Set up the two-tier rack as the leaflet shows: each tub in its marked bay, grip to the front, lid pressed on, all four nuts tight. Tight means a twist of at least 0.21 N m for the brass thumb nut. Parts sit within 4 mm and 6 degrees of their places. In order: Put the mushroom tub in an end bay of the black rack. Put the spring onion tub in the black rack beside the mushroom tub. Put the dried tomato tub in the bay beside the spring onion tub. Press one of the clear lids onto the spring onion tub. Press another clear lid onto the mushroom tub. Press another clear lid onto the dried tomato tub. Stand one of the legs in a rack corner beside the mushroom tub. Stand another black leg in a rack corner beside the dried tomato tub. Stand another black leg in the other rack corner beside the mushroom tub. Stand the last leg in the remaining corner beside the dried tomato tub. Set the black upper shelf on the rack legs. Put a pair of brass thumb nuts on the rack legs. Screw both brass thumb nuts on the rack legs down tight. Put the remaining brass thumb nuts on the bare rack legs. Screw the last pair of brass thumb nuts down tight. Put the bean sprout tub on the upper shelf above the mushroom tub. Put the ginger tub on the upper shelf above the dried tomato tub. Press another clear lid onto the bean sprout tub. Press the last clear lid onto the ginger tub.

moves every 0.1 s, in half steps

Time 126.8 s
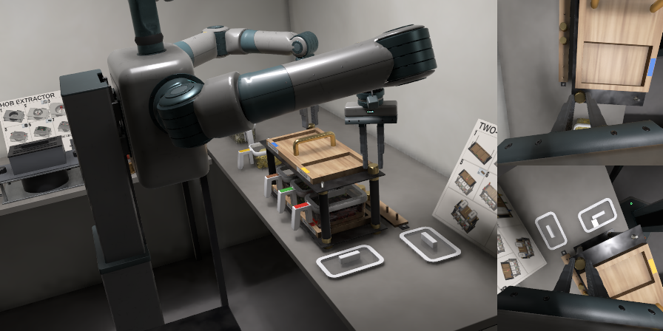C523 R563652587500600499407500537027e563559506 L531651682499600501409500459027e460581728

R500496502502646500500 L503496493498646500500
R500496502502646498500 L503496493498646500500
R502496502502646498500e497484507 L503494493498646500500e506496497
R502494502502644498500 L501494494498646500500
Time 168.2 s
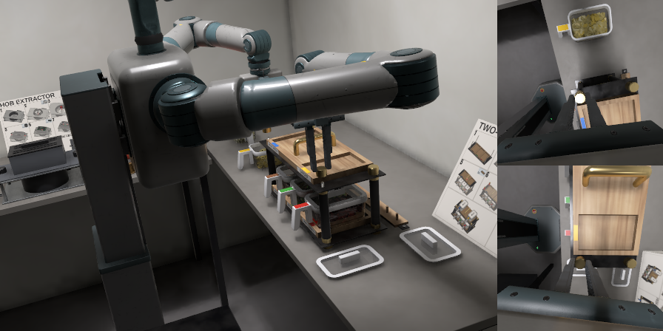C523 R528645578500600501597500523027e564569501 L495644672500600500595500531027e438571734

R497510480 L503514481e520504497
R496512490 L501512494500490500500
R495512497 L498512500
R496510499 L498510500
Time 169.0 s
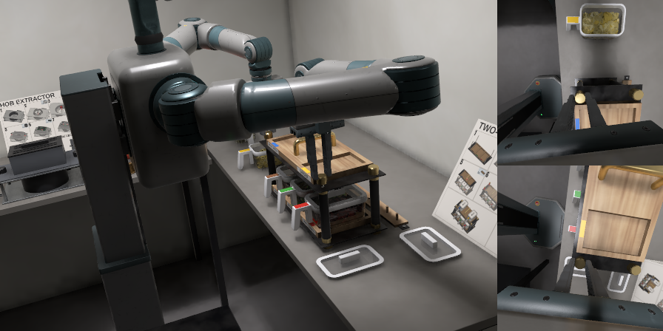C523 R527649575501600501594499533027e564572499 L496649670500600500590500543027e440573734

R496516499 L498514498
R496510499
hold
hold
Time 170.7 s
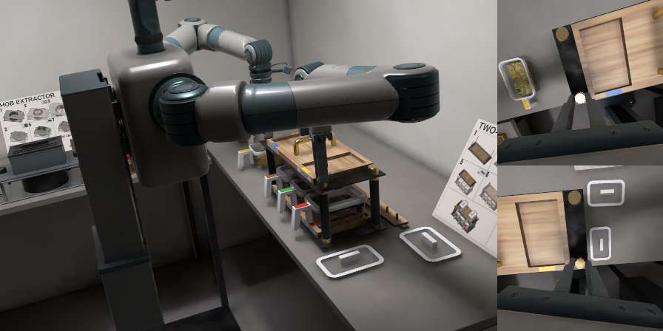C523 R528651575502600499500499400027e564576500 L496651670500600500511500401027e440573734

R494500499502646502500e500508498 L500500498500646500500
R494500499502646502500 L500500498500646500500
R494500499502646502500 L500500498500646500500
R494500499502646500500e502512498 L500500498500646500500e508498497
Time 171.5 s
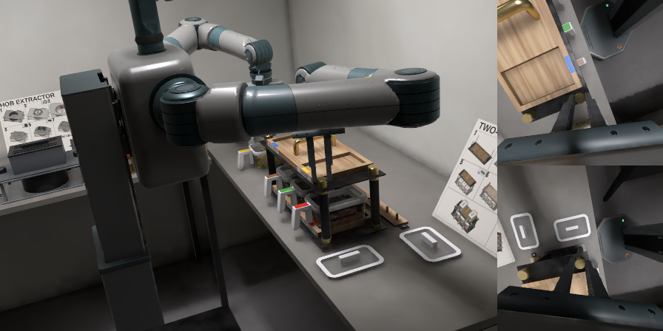C523 R528651575500600499401500514027e564578500 L496651670500600501400500503027e441573734

R494500499502646500500 L500498498498646500500
R494500499500646500500 L500498498500646500500
R494500499500646502500e502508500 L500498498500646500500e506496499
R494500499500646502500 L500498498500646500500
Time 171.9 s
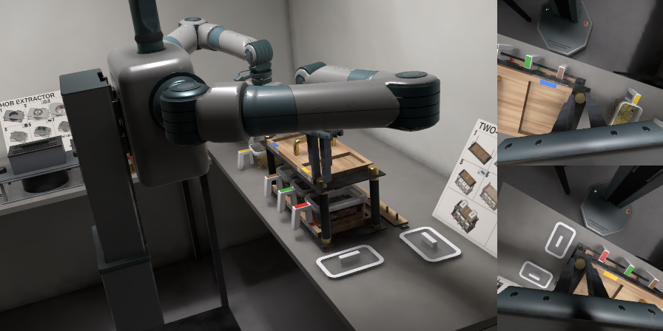C523 R527651575500600500446500584027e564579500 L496651670500600500437500577027e440573734

R494498501500646502500 L500498498500646500500
R494498501500646502500 L500498498500646498500e504496497
R494498501502646502500e498508500 L500498498500646498500
R492498499502646502500 L500498498500644498500
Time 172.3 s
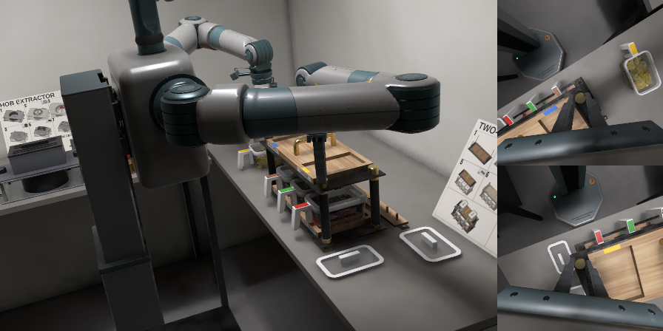C523 R528651575500600500527500596027e564580500 L496651670500600500518500598027e440572733

R492498499502612502500 L500496498500610498500
R492498499502566502514 L500498498500564500515
R492498499500526502512 L500498498500524500512
R496498499500506500500
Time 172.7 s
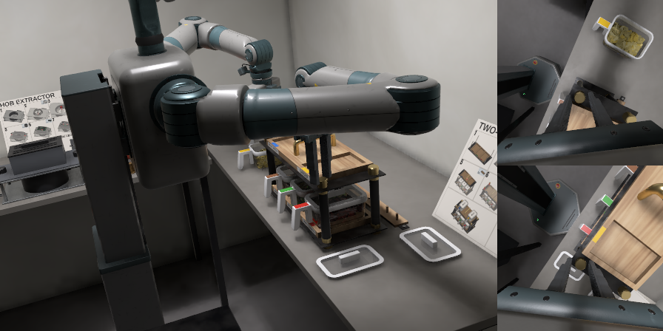C523 R527651576500600500570500572041e564581500 L496651670500600500562500579039e441572733

R500498498500468500500 L498498498500468500500
R499498496500420500500e501492494 L498498498500420500500
R499498496500380500500 L498498498500380500500
R499498496502362500500 L500498498500362500500
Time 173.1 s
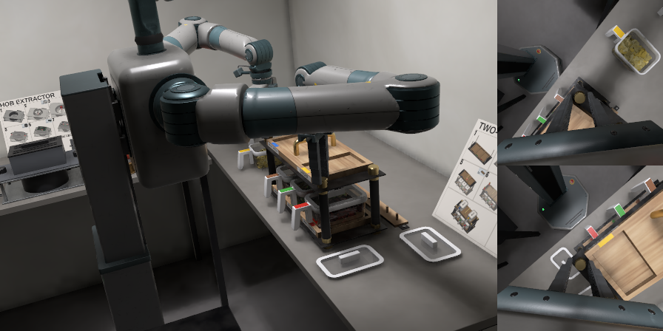C523 R527651576499600500549500587039e564580500 L496651670500600500540500592039e440572733

R499498496502358500500 L500498498502358500500e502500502
R499498496500356500500e500490498 L500498498502356500500
R500498498500356500500 L500498498502356500500
R500498498500354500500 L500496498500356500500
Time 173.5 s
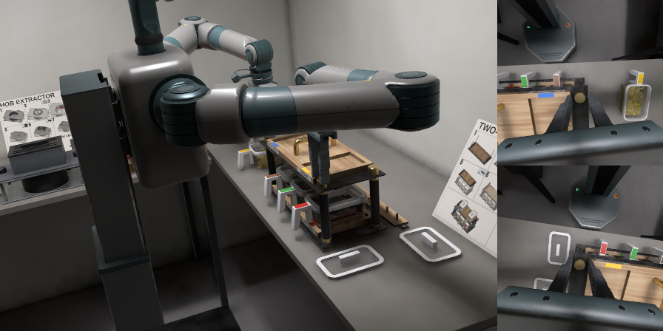C523 R527651575500600500458500591039e564579500 L496651670500600500449500586039e441572733

R500498498500354500500 L498496498500356500500e500502500
R500498498500354500500 L497496496500356500500
R498498498500356500500e502494500 L497498496502356500500
R498498498500356500500 L499498496502356500500
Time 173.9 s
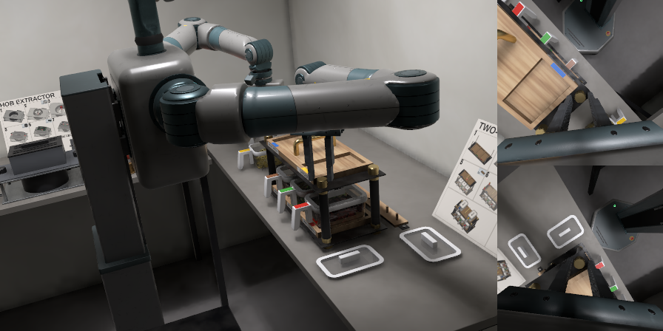C523 R527651575500600499404500528039e564579500 L496651670500600500402500518039e440573734

R498498498502356500500e500492498 L499500496502356500500
R499500496502356500500 L497500496500356500500
R499500496500356500500 L497498496500356500500
R499500496500356500500e500494498 L498498498500356500500e500500500
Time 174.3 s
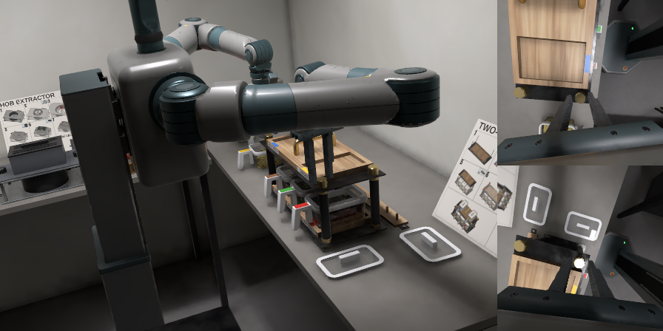C523 R527651575500600500416500446039e564577499 L496651670500600500421500438039e440573734

R498498498500354500500 L500498498500356500500
R498498498500354500500 L500498498500356500500
R498496498500354500500e500494500 L500496498500356500500e506500497
R500498498500356500500 L500498498500358500500
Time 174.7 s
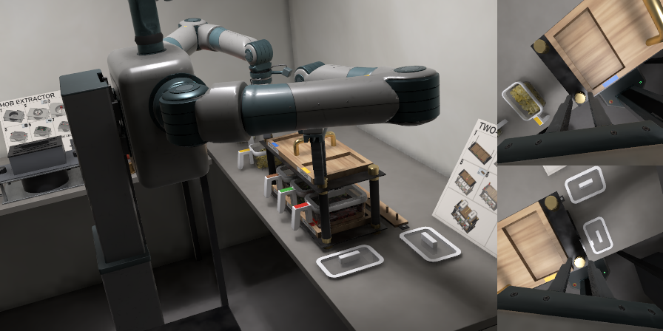C523 R527651575500600500486500401039e564577500 L496651670500600500495500400039e440574734

R500498498500356500500 L500498498500358500500
R497500496500356500500e500494500 L497500496500356500500e506500497
R498502498500356500500 L498500498500356500500
R498502498500356500500 L498502498500356500500
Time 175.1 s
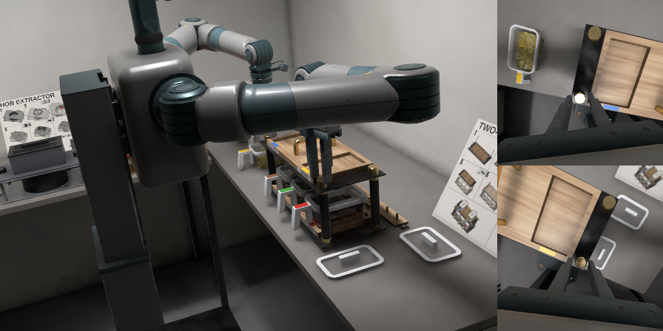C523 R527651575500600500565500424039e564575499 L496651670500600500571500430039e441573734

R498502498500356500500e500498500 L498500498500356500500
R497500496500354500500 L498500498500356500500e502500500
R497498496502354500500 L498498498500356500500
R497496496502376500500 L500498498500378500500
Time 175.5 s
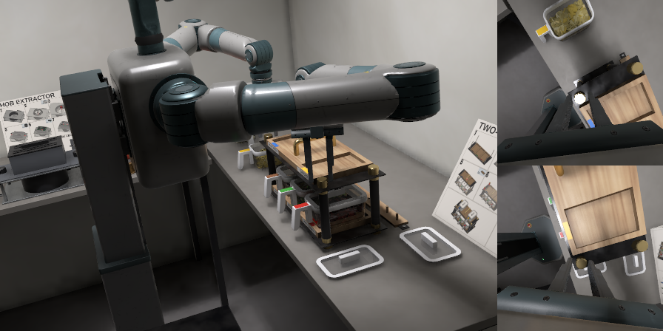C523 R527651575500600500600500500039e564574499 L496651670500600500600500507039e440574734

R497500496500422500500 L497500496500422500500
R500500498500464498461 L497498496500464500461
hold
L500498498
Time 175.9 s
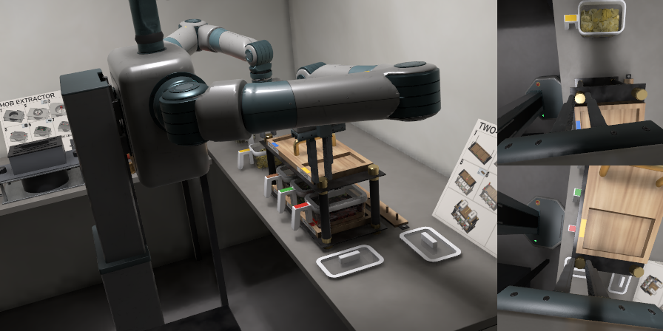C523 R528651575500600500594500534027e564574500 L496651670500600500591500541027e440574734

hold
hold
hold
R493498495500548502500 L500498498502548498500
R493498495500596502500e498504500 L500498498502596498500
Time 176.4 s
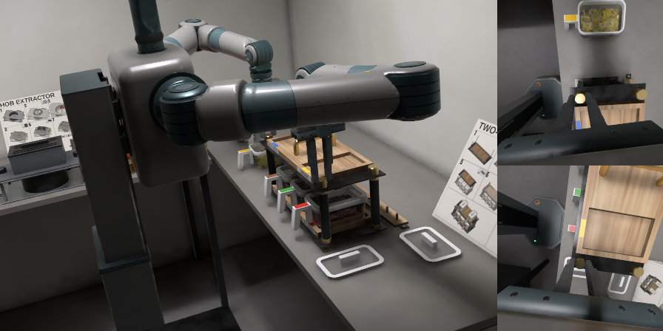C523 R528651575500600500596500529027e564575499 L496651670500600500593500536027e440574734

R491500497500632502500 L500498498500634498500e504496497
R491500497500644502500 L500498498500642498500
R491500497500646502500 L500498498500644498500
R493500497500648502500e500506500 L500498498500644498500
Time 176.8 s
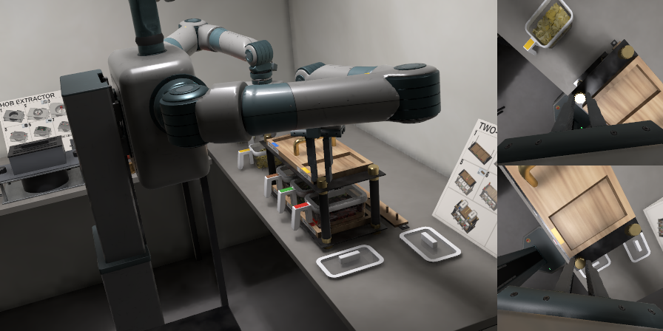C523 R528651575501600501588500452027e564576499 L495651670499600500591500458027e440574734

R493500497500646502500 L500498498500646498500
R493500497500646502500 L500496498500646498500
R493500497500646502500 L500496498500646498500e504496497
R493500497502648502500e500508498 L500496498500644498500
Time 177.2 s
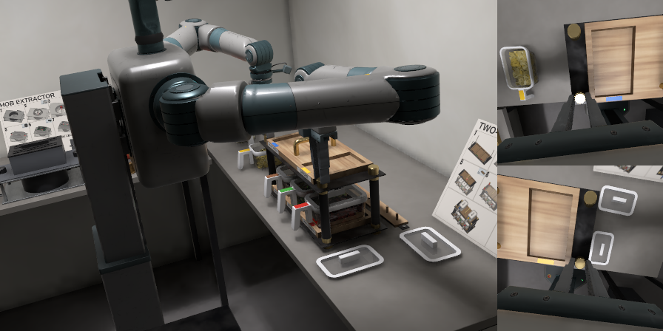C523 R528651575501600500532500405027e564576500 L495651670499600500538500407027e441574734

R493498497502648502500 L500496498500644498500
R493498497502648502500 L500496498500644498500
R493498497502646502500e501510496 L500496498500644500500
R493498497502646502500 L500496498500644500500
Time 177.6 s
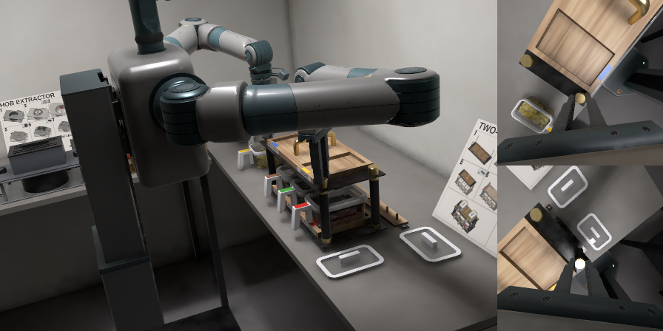C523 R528651575501600499441500419027e564578500 L496651670500600500446500416027e441573734

R493498497502648502500e501506496 L500496498500646500500
R493498497502648502500 L500496498500646500500
R493498497502648500500 L500496498498644500500e504496497
R493498497500646500500 L500496498498644500500
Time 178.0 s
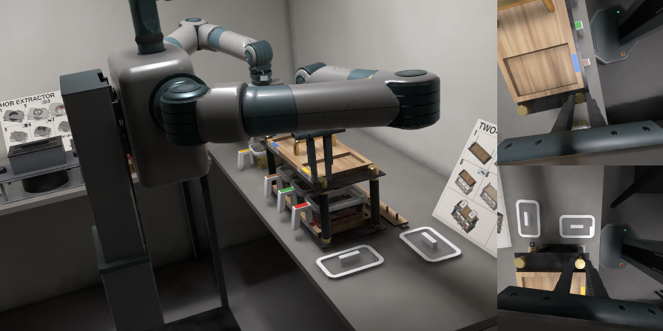C523 R528651575500600500400500492027e564579499 L496651670500600500401500486027e441573734

R491498497500646500500e502504500 L500496498500644500500
R493498497500646500500e500502502 L500496498500644500500
R493498497500648502500 L500496498500646500500
R493498497500648502500 L500496498500646500500e506494499
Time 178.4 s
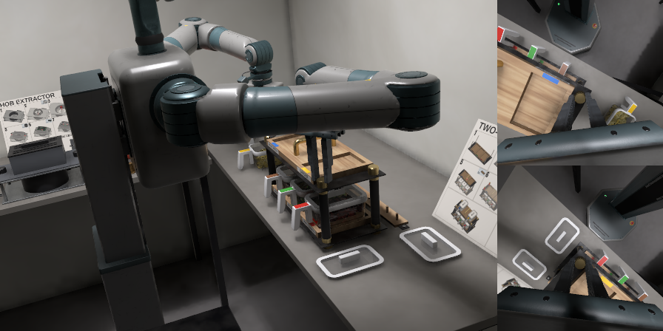C523 R528651575500600500428500570027e564579500 L496651670499600500424499565027e441573733

R493498497500648502500 L500496498500646498500
R493498497500646502500e499510496 L500496498500644498500
R493496497500646502500 L500498498500644498500
R493496497502646502500e497506496 L500498498500644498500
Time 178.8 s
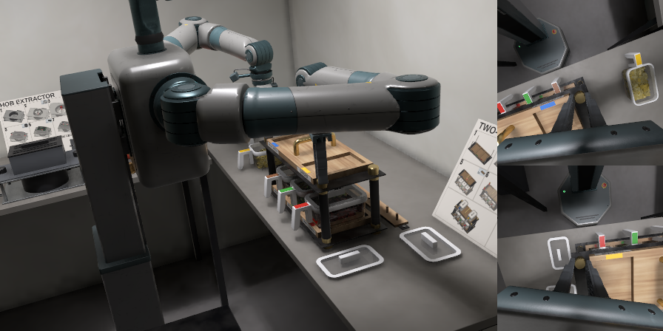C523 R528651575500600500505500600027e564581500 L496651670500600500499500600027e441572733

R493496497502646502500 L500498498500644500500
R493496497502614502500 L500498498500610500500
R493496497500568502514 L500498498500564500515
R493496497500528502513 L500498498500526498512
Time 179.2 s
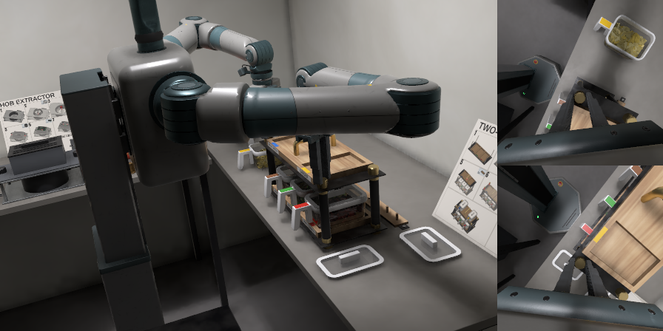C523 R528651575500600501567500574027e564582499 L496651670500600500562500578042e441572733

hold
R498498498500502500500
L498498498500498500500
R500498498500466500500e500492502 L500496498500464500500
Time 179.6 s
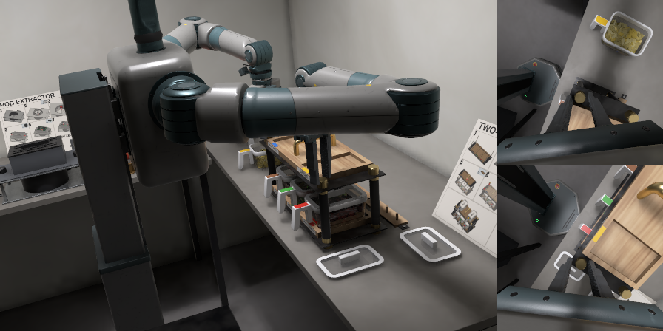C523 R527651575500600500570500572040e564582499 L496651670500600500565500576039e441572734

R500496498500420500500 L498494498500418500500e504496497
R500494498500380500500 L498494498502380500500
R498496498500362500500 L498494498502362500500
R497500496500356500500 L497498496500358500500
